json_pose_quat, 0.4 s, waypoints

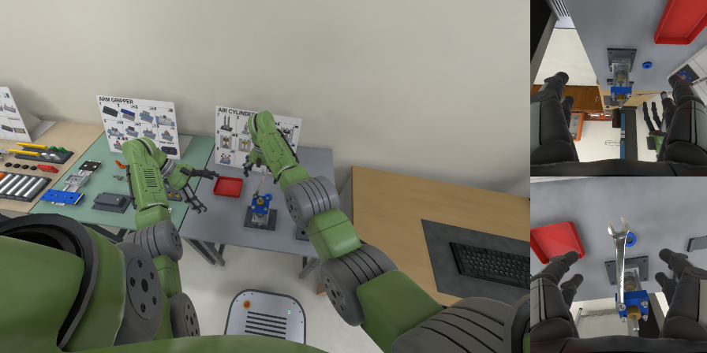R 583 94 168, -4 0 -100, -14 -99 0, 106, tips 19 -60 147, 18 61 147, -18 62 147, -18 -62 147. L 449 281 201, 0 -65 -76, 100 0 0, 126, tips 18 74 147, 18 -74 147, -18 -74 147, -18 74 147. Base. Camera 106 13 823, 58 8 -81, 14 -99 0
{"right": {"position": [0.583, 0.094, 0.168], "rotation": [0.000, -0.997, 0.070, 0.022], "gripper": 0.106, "thumb": [0.019, -0.060, 0.147], "index": [0.018, 0.061, 0.147], "middle": [-0.018, 0.062, 0.147], "ring": [-0.018, -0.062, 0.147]}, "left": {"position": [0.449, 0.281, 0.201], "rotation": [0.242, 0.665, 0.663, -0.244], "gripper": 0.126, "thumb": [0.018, 0.074, 0.147], "index": [0.018, -0.074, 0.147], "middle": [-0.018, -0.074, 0.147], "ring": [-0.018, 0.074, 0.147]}, "base": [0.000, 0.000, 0.000]}

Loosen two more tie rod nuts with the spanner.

{"right": {"position": [0.583, 0.092, 0.163], "rotation": [0.003, -0.997, 0.070, 0.037], "gripper": 0.082, "thumb": [0.019, -0.051, 0.147], "index": [0.018, 0.044, 0.147], "middle": [-0.018, 0.045, 0.147], "ring": [-0.018, -0.044, 0.147]}}
